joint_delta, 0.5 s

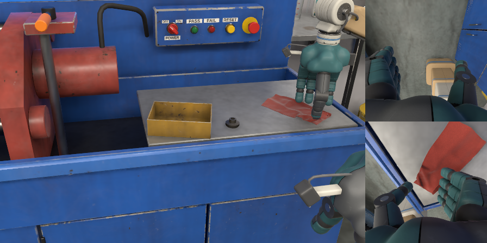R joints 3 24 111 -154 111 -55, 392 -341 51, 1 1 -100, -42 -91 -1, 72, tips 0 -51 180, 43 47 183, 14 47 183, -14 47 183, -43 47 183. L joints 50 12 49 14 -97 96, 660 242 87, 0 0 -100, 0 -100 0, 156, tips 0 97 180, 43 -93 183, 14 -93 183, -14 -93 183, -43 -93 183. Torso joints 600. Camera 968 536 495, -18 -87 -46, -98 20 1

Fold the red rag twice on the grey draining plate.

R500524490521491438473t500513500i500487500m500487500r500487500l500487500
